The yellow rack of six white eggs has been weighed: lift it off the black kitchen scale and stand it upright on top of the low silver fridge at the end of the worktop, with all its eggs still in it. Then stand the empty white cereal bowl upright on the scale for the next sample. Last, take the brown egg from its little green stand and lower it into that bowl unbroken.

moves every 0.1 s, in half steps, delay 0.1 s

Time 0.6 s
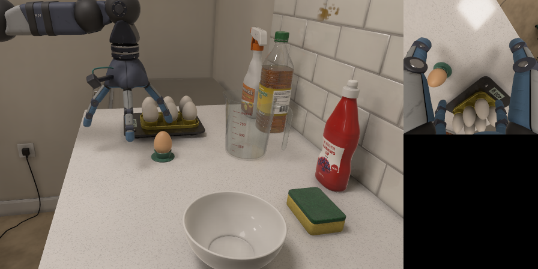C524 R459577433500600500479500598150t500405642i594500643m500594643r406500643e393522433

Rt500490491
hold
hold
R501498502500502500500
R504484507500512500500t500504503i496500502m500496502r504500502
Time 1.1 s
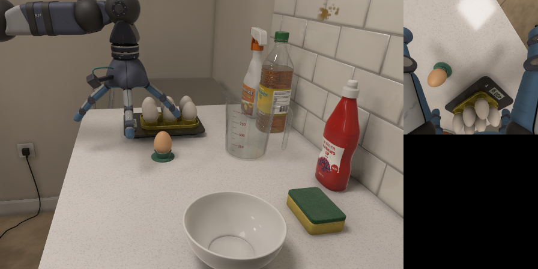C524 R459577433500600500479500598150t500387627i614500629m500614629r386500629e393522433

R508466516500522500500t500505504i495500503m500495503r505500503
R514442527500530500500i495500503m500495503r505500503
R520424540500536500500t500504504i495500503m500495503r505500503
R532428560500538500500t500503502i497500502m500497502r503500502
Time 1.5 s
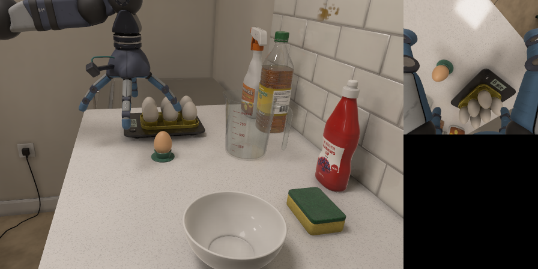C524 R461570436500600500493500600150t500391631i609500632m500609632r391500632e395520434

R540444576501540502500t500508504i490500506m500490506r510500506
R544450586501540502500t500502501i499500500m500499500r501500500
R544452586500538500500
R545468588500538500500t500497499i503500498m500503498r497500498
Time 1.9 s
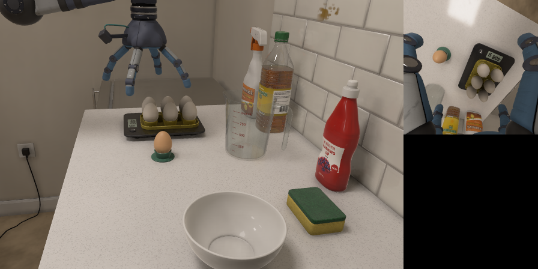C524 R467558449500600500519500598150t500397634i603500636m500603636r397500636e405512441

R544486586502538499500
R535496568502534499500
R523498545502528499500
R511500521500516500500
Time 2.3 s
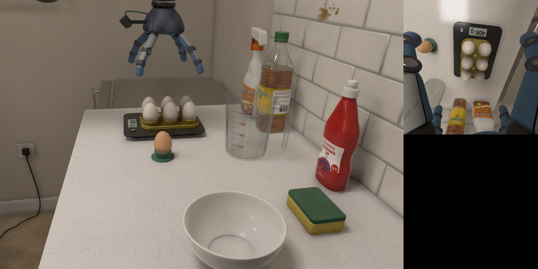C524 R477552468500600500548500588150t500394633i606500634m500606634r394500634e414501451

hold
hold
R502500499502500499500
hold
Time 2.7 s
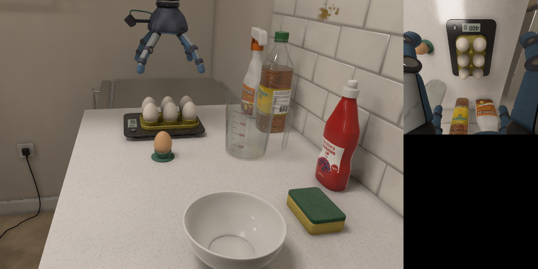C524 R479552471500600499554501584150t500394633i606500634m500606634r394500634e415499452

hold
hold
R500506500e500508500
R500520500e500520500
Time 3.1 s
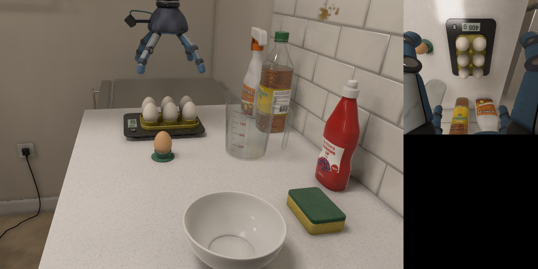C524 R479552471500600500554500584150t500394633i606500634m500606634r394500634e415499452

R497534499e500534500
R499544498e500540500
R500552500e500542500
R500546500e500542500
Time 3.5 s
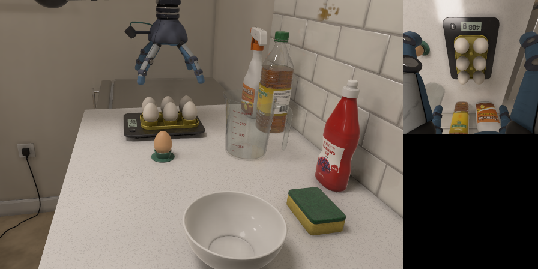C524 R479560471500600500554500584150t500394633i606500634m500606634r394500634e415505452

R500542500e500542500
R500540500e500542500
R500540500e500540500
R500540500e500540500
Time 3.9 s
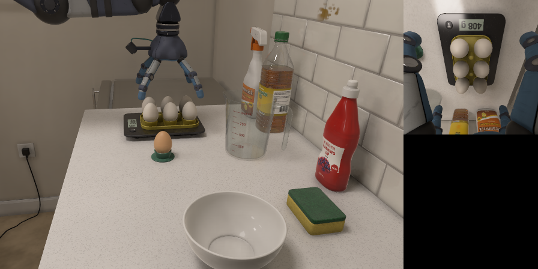C524 R479569471500600500554500584150t500394633i606500634m500606634r394500634e415514452

R500540500e500540500
R500538500e500540500
R500540500e500540500
R500540500e500540500
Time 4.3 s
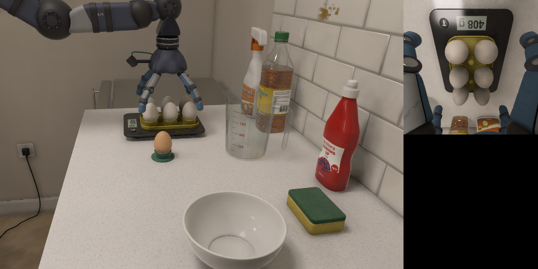C524 R479578471500600500554500584150t500394633i606500634m500606634r394500634e415522452

R500538500e500540500
R500530500e503538501
R500518500e503530501
hold
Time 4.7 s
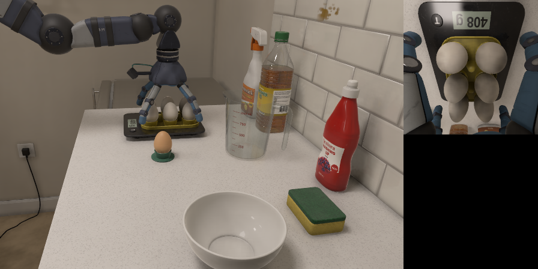C524 R479585471500600500554500584150t500394633i606500634m500606634r394500634e415531452

hold
hold
hold
R500502500
R500506500t500504503i497500502m500497502r503500502
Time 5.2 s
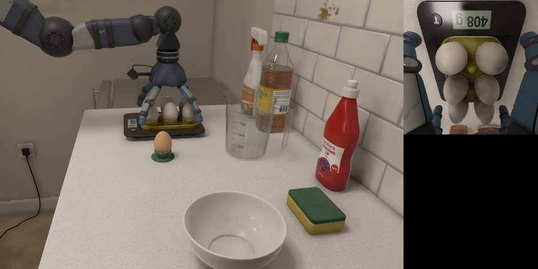C524 R479585471500600500554500584150t500394633i606500634m500606634r394500634e415533452

R498514501t500503502
R497520502t500509505i487500507m500487507r513500507
R498518504t500502502i499500501m500499501r501500501
R499514503t500501501i496500502m500496502r504500502
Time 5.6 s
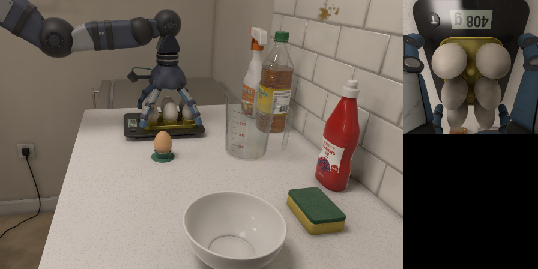C524 R479588471500600500554500584150t500398636i601500636m500601636r399500636e415533452

Rt500508504i487500506m500487506r513500506
Rt500499500i501500500m500501500r499500500
Rt500498499
Ri508500496m500508496r492500496
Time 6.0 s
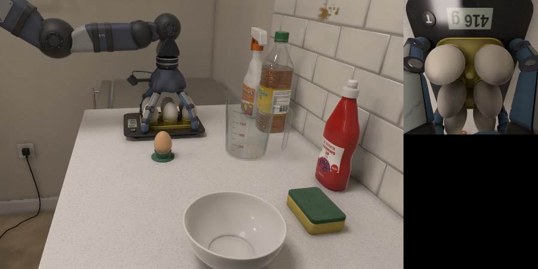C524 R478590471500600500554500584150t500404639i593500641m500593641r407500641e415533452

Rt500502502i499500501m500499501r501500501
Rt500507505i493500505m500493505r507500505
Rt500510507i489500507m500489507r511500507
Rt500511507i488500507m500488507r512500507
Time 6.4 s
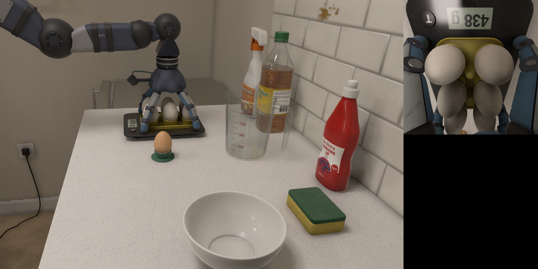C524 R478590471500600500554500584150t500401639i599500639m500598639r401500639e415534452

Rt500499499i487500505m500487505r513500505
Ri487500503m500487503r513500503
Rt500502500i496500502m500496502r504500502
Rt500509504i491500504m500491504r509500504
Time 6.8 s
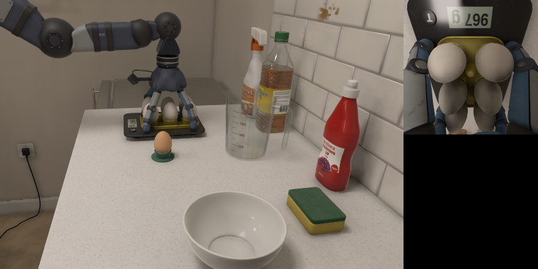C524 R479589472500600500554500584150t500406642i586500645m500586646r414500645e415533453

Rt500515506i483500506m499484506r517501506
Rt500512504i481500505m499482505r519501505
hold
hold
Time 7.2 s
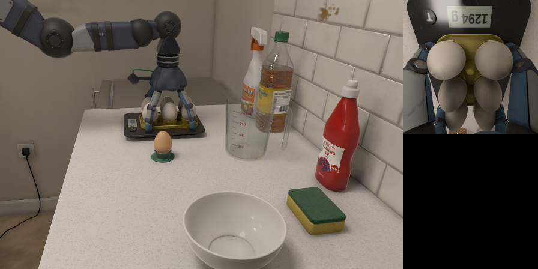C524 R479588472500600501554499584150t500414646i584500647m501583647r415498647e415533453

Rm498484504
hold
hold
R496502498
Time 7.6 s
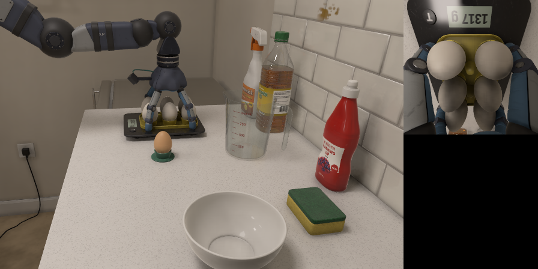C524 R479588472500600501554499584150t500415646i584500647m501583647r416498647e415533453

R496496498
R496482498
R494468501r517503505
R483460511
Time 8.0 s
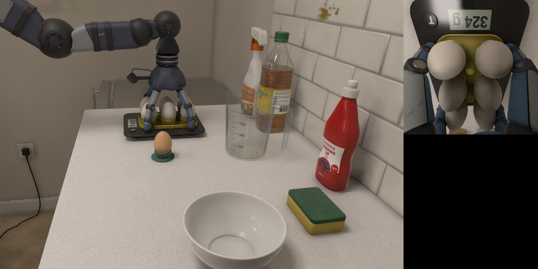C524 R478587471500600500554500584150t500415646i583500647m501583647r416498647e415533452

R468462520
R467476523
R482488520i484499505m497484504r517504505
R493496511
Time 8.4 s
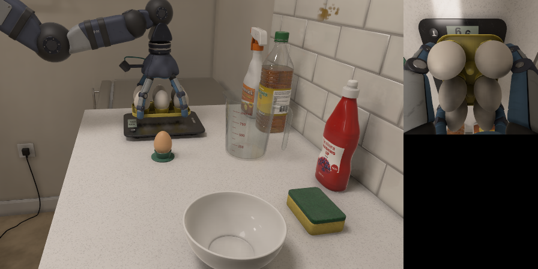C524 R473580475500600500554500584150t500415646i583500647m502582647r416498647e412536454

hold
R501498502
hold
hold
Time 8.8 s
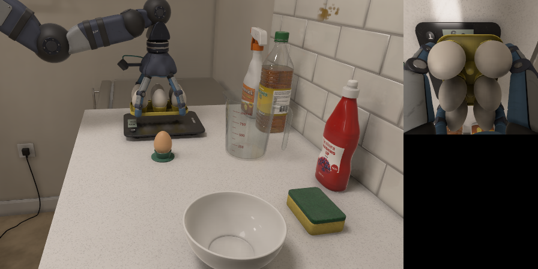C524 R472580476500600500554500584150t500415646i583500647m501582648r416498647e411537455

Ri484499504r517505504 B500505500
B500514500
B500526500
B500536500
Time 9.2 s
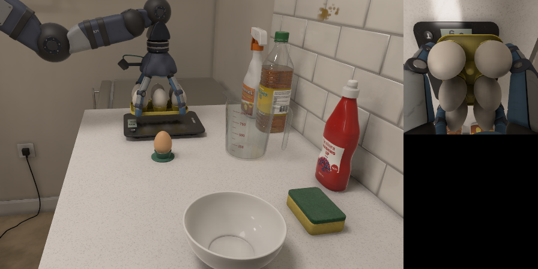C524 R471580478500600500554500584150t500415646i583500647m501582648r416498647e411536457

B500545500
Ri485498504m496484504 B500552500
B500559500
B500564500
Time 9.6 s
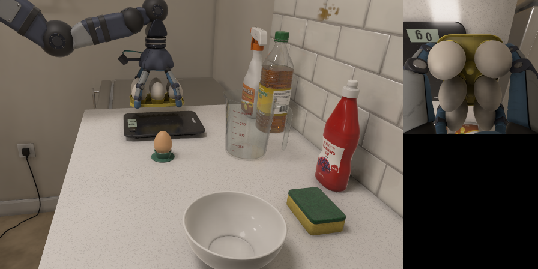C524 R468580493500600500554500584150t500415646i583500647m501582648r416499647e407536475

B500567500
B500569500
B500569500
B500567500
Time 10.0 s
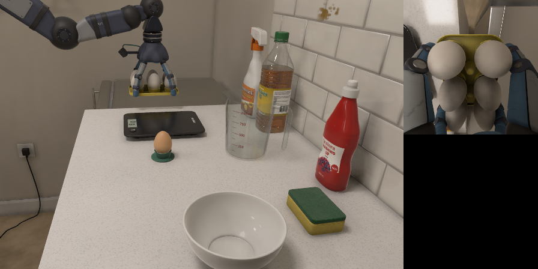C524 R462580520500600500554500584150t500415646i583500647m501582648r416499647e401536502

B500564500
B500559499
Rm495484504r518506505 B500553499
B500545500
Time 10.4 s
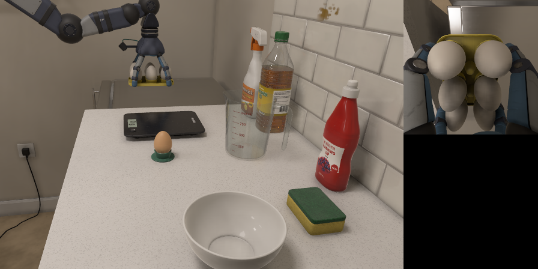C524 R456580551500600500554500584150t500415646i583500647m501582648r416499647e395536529

B500536500
B500526500
B500516500
hold
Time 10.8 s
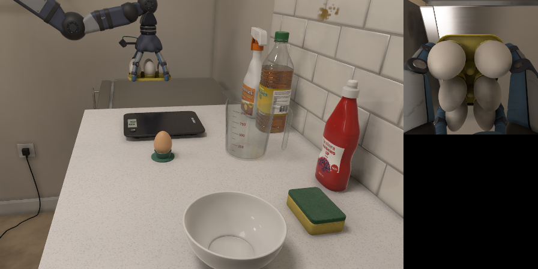C524 R452580567500600500554500584150t500415646i583500647m501582647r416499647e392536545

hold
hold
hold
hold
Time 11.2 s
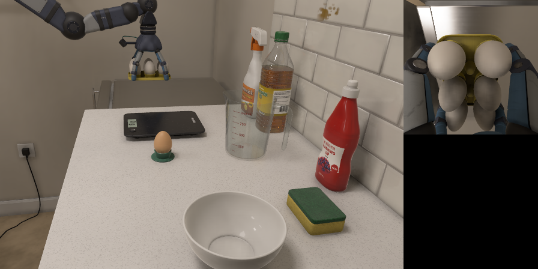C524 R452580568500600500554500584150t500415646i583500647m501582647r416499647e391536547

hold
R498510501
R497524499
R494548499t500508503i486499504m494484504
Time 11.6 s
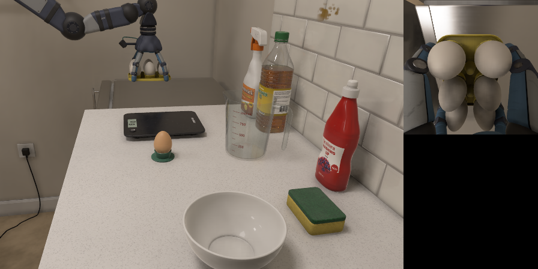C524 R452581568500600500554500584150t500415646i583500647m501582647r416499647e391537547

R494568499
R493584500
R496584500
R498570501
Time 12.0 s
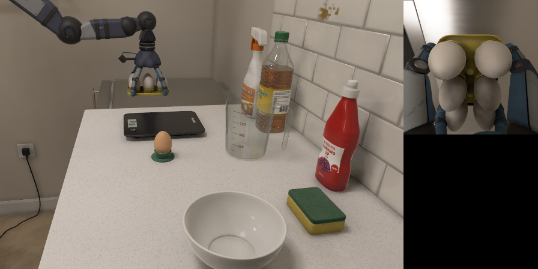C524 R450598568500600500554500584150t500415646i583500647m501583647r416499647e388540546

R500548500
R503528501
R502516499
R500506500
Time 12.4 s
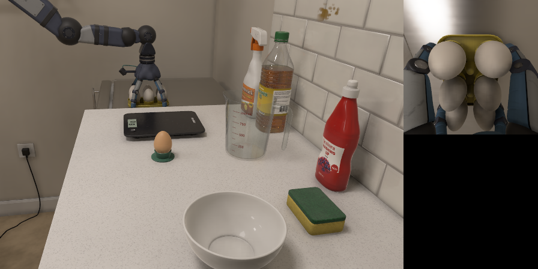C524 R450608568500600500554500584150t500415646i583500647m501583647r416499647e387541546

hold
hold
R500498500
hold
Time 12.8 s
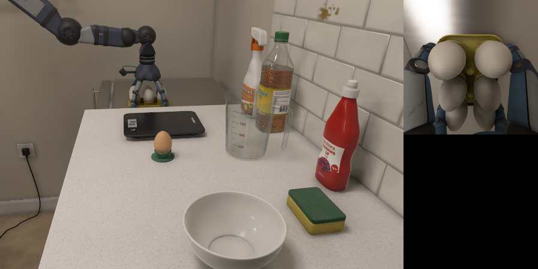C524 R450608568500600500554500584150t500415646i583500647m501583647r416499647e387541546

hold
Rt499507502i486498503m494482504r518507504
R500498500
hold
hold
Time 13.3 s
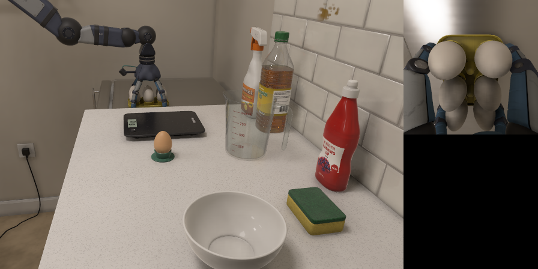C524 R450608568500600500554500584150t500415646i583500647m501583647r416499647e387541546

hold
R500500500t499505502i491498503m497488504r512503504
Rt500501500i497500501m499497501r503501501
Rt500499500i501500500m500501500r499500500
hold
Rt500499500i501500500m500501500r499500500
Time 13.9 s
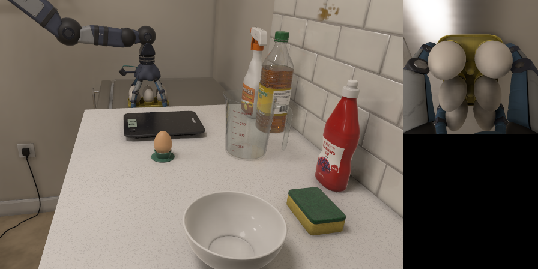C524 R450608568500600500554500584150t500414646i584500647m501584647r415499647e387541546

Rt500499500
Rt500497499i503500499m499503499r497501499
Rt500494497i507500497m499508496r493501496
Ri507500496m499508495r493501496
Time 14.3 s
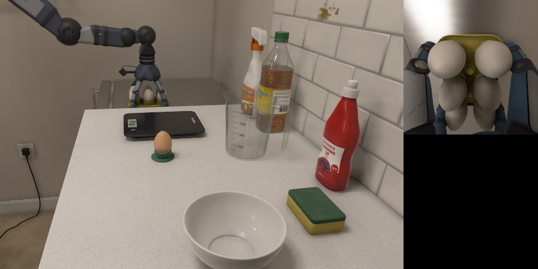C524 R450608568500600500554500584150t500412646i586500646m501586647r413498646e387541545

Rm499505497r495501497
Rr499501499
hold
hold
hold
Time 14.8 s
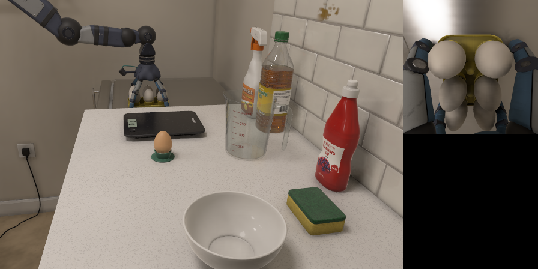C524 R450608568500600500554500584150t500407643i593500643m500593643r408500643e387541545

R500498500
R502488499
R502472499
R500444500
R500418500
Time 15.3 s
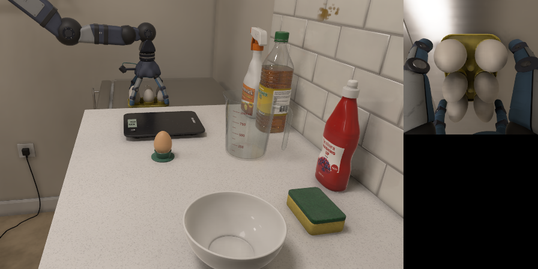C524 R450603567500600500554500584150t500407643i593500643m500593643r408500643e387541545

R500402500
R506398501
R525404506
R541418510
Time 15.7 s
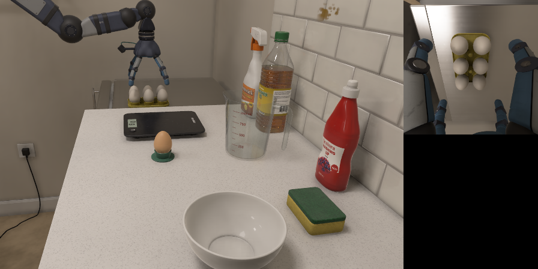C524 R451583568501600500554499584150t500407643i593500642m500593643r408500643e389539546

R540440508
R525462506
R511480503
hold
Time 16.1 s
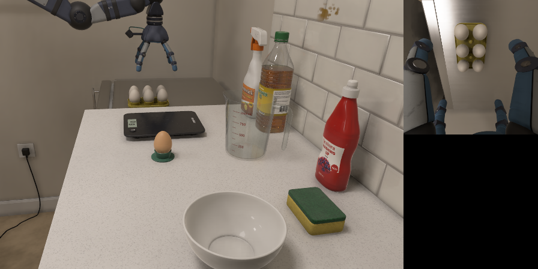C524 R458572569500600500554500584150t500407643i593500642m500593643r408500643e397528548

hold
R500502500
B500499500
B500495500
B500489500
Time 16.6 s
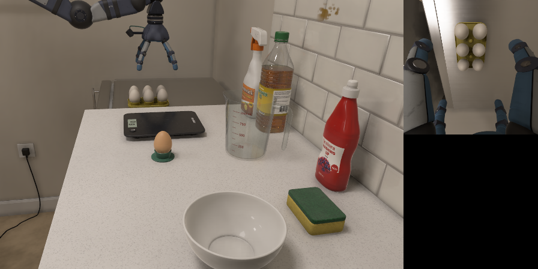C524 R458571569500600500554500584150t500407643i593500642m500593643r408500643e398527548

B500483500
B500477500
B500472500
B500467500
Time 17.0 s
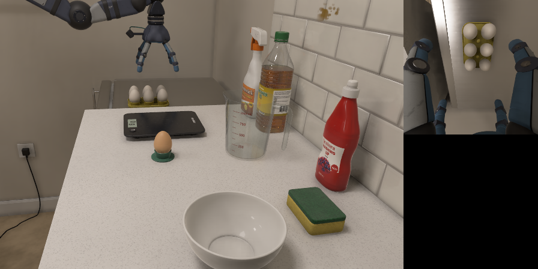C524 R460571563500600500554500584150t500407643i593500642m500593643r408500643e399527542

B500462500
B500457499
B500453499
B500449500
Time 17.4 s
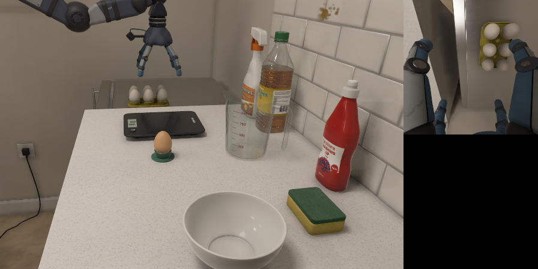C524 R464571545500600500554500584150t500407643i593500642m500593643r408500643e402527526

B500445500
B500441500
B500437500
B500434500
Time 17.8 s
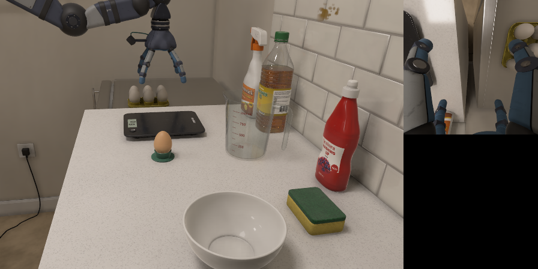C524 R469571521500600500554500584150t500407643i593500642m500593643r408500643e407527504

B500432499
B500430499
B500428500
B500426500
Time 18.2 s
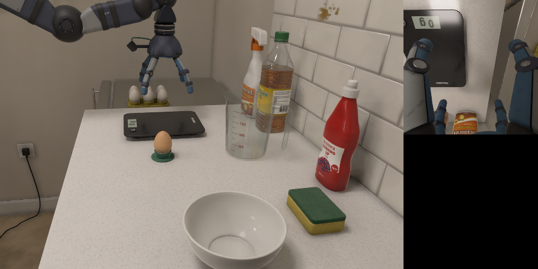C524 R475571492500600500554500584150t500407643i593500642m500593643r408500643e413527475

B500425499
B500424499
B500424500
B500424500
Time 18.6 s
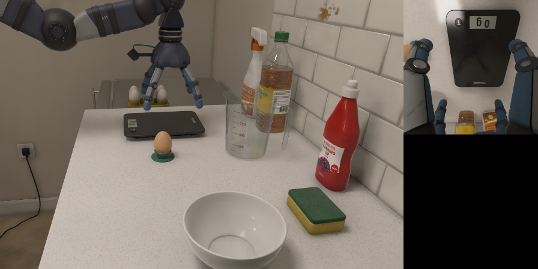C524 R482571460500600500555500584150t500407643i593500642m500593643r408500643e420527444

B500425500
B500426499
B500427499
B500429500
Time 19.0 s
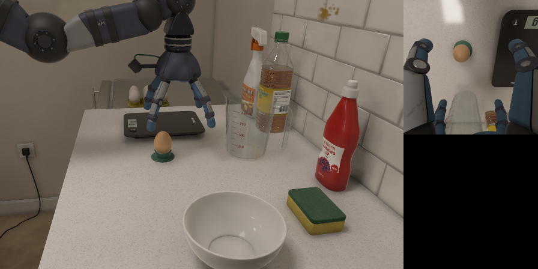C524 R489571429500600500555500584150t500407643i593500642m500593643r408500643e427527412

B500431500
B500434500
B500437499
B501440500
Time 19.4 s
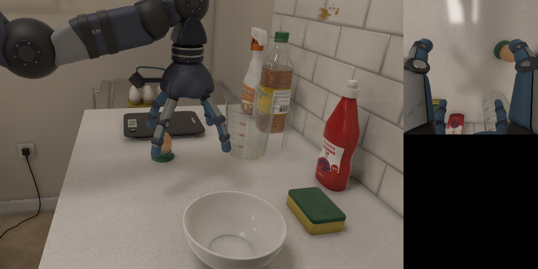C524 R494571404500600500555500584150t500407643i593500642m500593643r408500643e433527383

B501443500
B500447500
B499452499
B500457499
